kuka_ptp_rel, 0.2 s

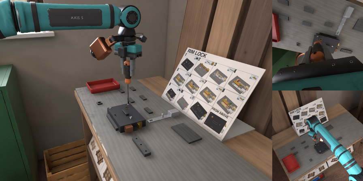R joints -3 9 82 0 89 153, 754 39 206, 0 0 -100, 51 -86 0, 33. Camera 464 -708 478, 37 84 -41, 92 -40 0

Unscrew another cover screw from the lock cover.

PTP_REL {A1 -0.11, A2 -0.31, A3 0.38, A4 0.03, A5 -0.42, A6 -15.30}
GRIP(23.2)
